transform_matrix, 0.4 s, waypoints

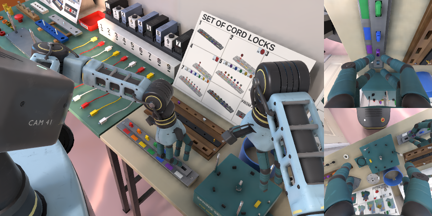R 471 56 249, 0 0 -100, 0 100 0, 112, tips 19 -66 131, 19 66 131, -19 66 131, -19 -66 131. L 382 236 54, 13 -32 -94, 93 37 0, 11, tips 18 13 131, 19 -14 132, -19 -13 131, -19 13 131. Base. Camera 158 -196 791, 26 63 -73, 92 -40 -2
right matrix: -1.000 0.001 -0.002 0.471 0.001 1.000 -0.002 0.056 0.002 -0.002 -1.000 0.249; gripper: 0.112; thumb: 0.019 -0.066 0.131; index: 0.019 0.066 0.131; middle: -0.019 0.066 0.131; ring: -0.019 -0.066 0.131
left matrix: -0.349 0.928 0.128 0.382 0.873 0.371 -0.316 0.236 -0.341 0.002 -0.940 0.054; gripper: 0.011; thumb: 0.018 0.013 0.131; index: 0.019 -0.014 0.132; middle: -0.019 -0.013 0.131; ring: -0.019 0.013 0.131
base: 0.000 0.000 0.000

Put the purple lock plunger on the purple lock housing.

left matrix: -0.349 0.928 0.128 0.458 0.873 0.371 -0.316 0.368 -0.341 0.002 -0.940 0.065; gripper: 0.012; thumb: 0.018 0.014 0.131; middle: -0.019 -0.014 0.131; ring: -0.019 0.014 0.131
